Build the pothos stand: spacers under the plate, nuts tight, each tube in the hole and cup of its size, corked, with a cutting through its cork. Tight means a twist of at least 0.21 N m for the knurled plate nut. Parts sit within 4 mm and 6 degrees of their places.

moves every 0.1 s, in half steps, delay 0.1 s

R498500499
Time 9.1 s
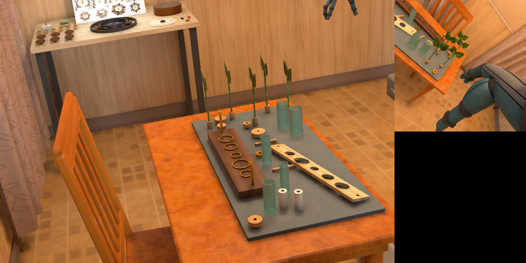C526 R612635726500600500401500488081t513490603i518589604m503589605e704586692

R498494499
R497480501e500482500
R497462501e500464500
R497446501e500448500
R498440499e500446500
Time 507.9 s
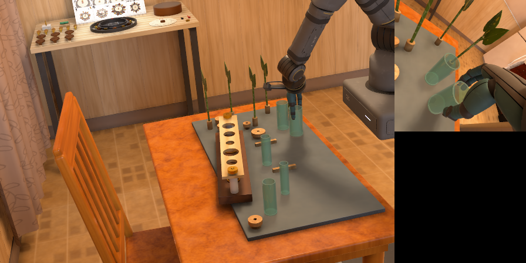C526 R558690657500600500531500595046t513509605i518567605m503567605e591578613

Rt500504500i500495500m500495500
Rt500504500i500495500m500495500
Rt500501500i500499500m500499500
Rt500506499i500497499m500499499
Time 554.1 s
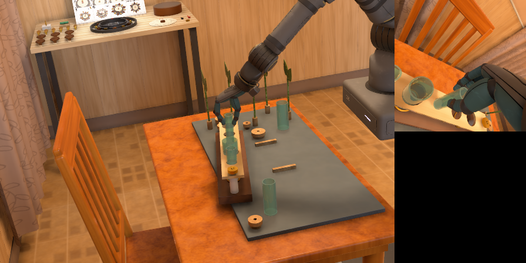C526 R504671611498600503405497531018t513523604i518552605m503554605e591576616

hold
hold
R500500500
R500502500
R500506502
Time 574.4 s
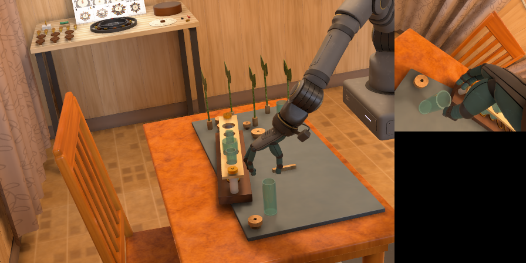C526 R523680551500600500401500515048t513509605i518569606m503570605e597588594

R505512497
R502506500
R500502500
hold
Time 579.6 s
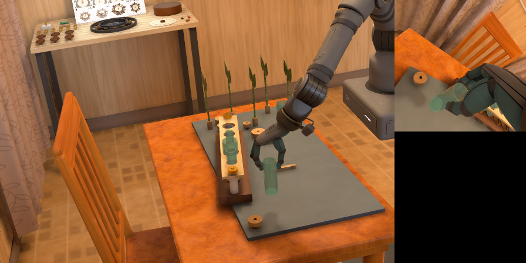C526 R526676554500600499401500515027t513518605i518558606m503557605e599583597

R507456572502508500500
R503464585500512500500
R500470598500514500500
R495474607500516498500
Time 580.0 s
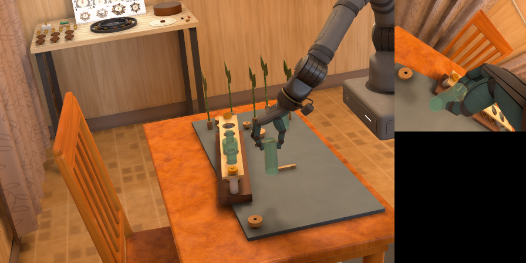C526 R527668565500600500402500518027t513518605i518558606m503557605e603575605

R492480612500514498500
R488484613500514500500e515476542
R486488609500514500500e513482534
R483492606502514500500
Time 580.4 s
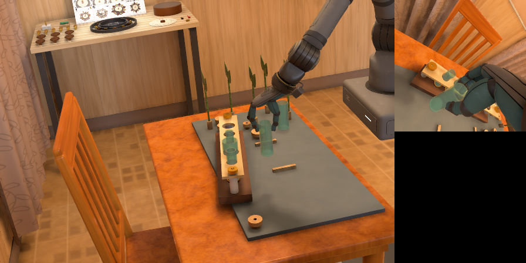C526 R526664584500600499404500527027t513518605i518558606m503557605e606570613

R482496610502514500500
R483500614502512500500
R484502613500512500500
R484502610500512500500
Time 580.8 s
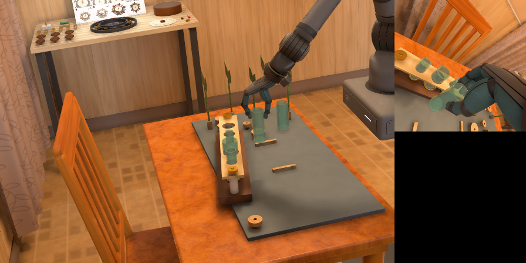C526 R524663603500600500406500535027t513518605i518558606m503557605e607568619

R475502599500512500500
R467500586500510500500
R451502567498508500500
R439502553
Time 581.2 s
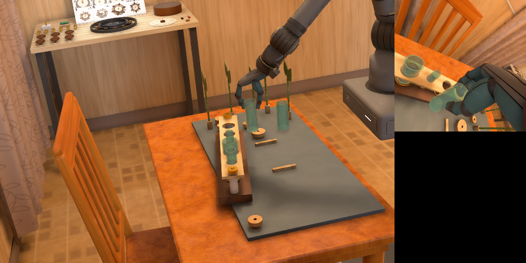C526 R520663620500600500409500541027t513518605i518558606m503557605e605567623

R432506536498502502500
R433506522498500502500
R447510511
R462510506498500502500
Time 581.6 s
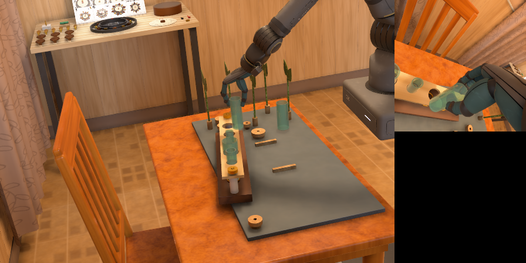C526 R509664627499600499410500543027t513518605i518558606m503557605e597570624

R480510504
R492506502
R498504500
hold
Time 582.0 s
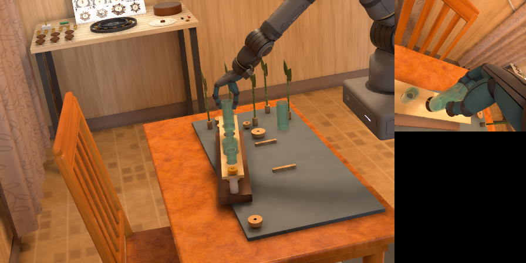C526 R504666628499600498410500543027t513518605i518558606m503557605e593573624

hold
Rt500512498i500490498
hold
hold
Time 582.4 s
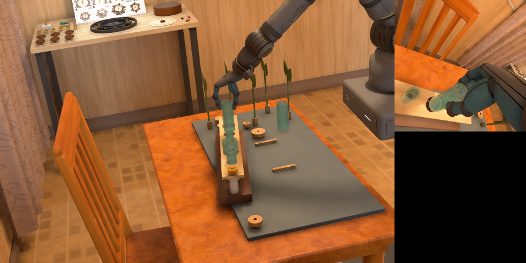C526 R504666628498600498410499543027t513518605i518558606m503557605e593573623

R498500502
R498502500498500500500
R498504500
R498506500
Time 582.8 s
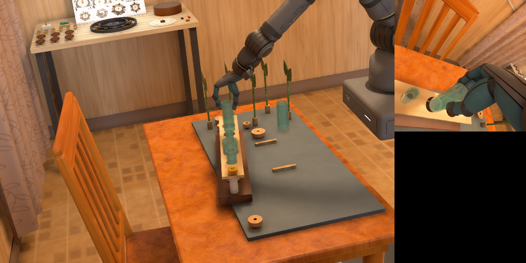C526 R504666628498600498410499543027t512518605i518558606m503557605e593573624

R498506500
R498506500
hold
R500502502
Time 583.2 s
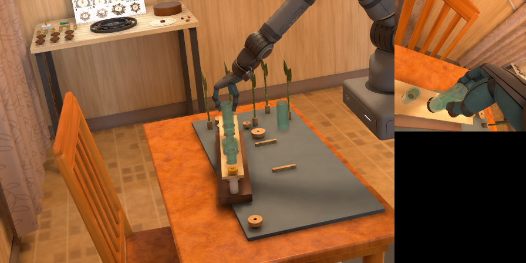C526 R504668628498600497410500543027t512518605i518558606m503557605e592574623

hold
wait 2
R500500500t502513497
R498500498
hold
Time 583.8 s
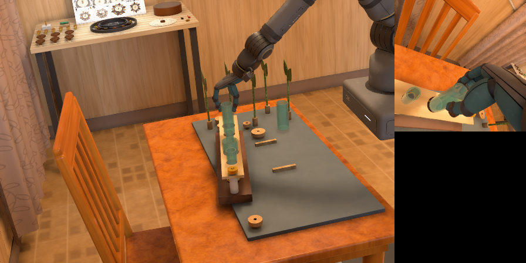C526 R504668628498600497410499543027t512518605i518558606m503557605e592574623

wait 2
R500500500
R500502500
R500504500
R498506502
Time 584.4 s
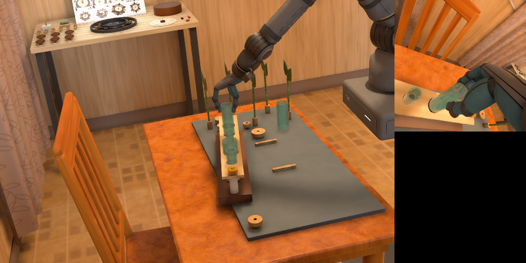C526 R504668627498600497410500543027t513518605i518558606m503557605e592574623

R498508502
R498510502
R500510500
R500508500
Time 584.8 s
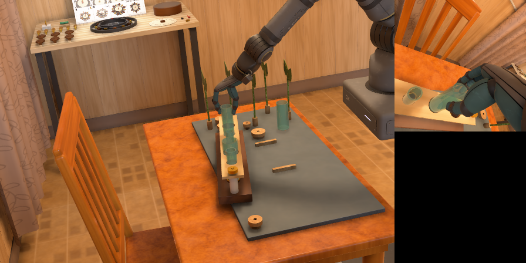C526 R504670628498600497410500543027t513518605i518558606m503557605e591574622

R498506500
R498504500t503512498i499490497m500498500
hold
hold
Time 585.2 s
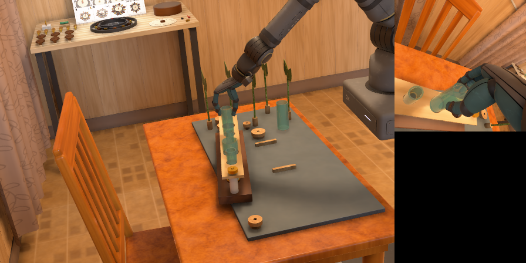C526 R503671628498600497410500543027t513518605i518558606m503557605e590575622

hold
R500502500
R500504502498500502500
R502506502t500512497
